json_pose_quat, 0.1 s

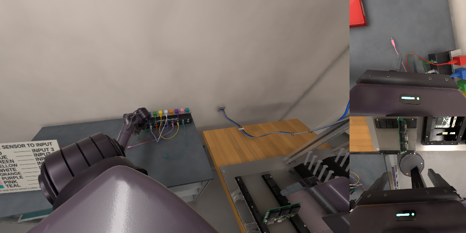R 325 -157 1248, 0 0 -100, -56 -83 0, 110. L 299 583 953, -20 42 -89, 82 56 8, 30. Base. Head 42 45. Camera 114 56 1592, 52 47 -71, 67 -74 0
{"right": {"position": [0.325, -0.157, 1.248], "rotation": [0.001, 0.956, -0.292, 0.001], "gripper": 0.110}, "left": {"position": [0.299, 0.583, 0.953], "rotation": [0.190, -0.446, -0.862, -0.145], "gripper": 0.030}, "base": [0.000, 0.000, 0.000], "head": [0.734, 0.787]}

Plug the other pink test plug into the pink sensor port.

{"left": {"position": [0.268, 0.593, 0.937], "rotation": [0.191, -0.385, -0.894, -0.131]}}
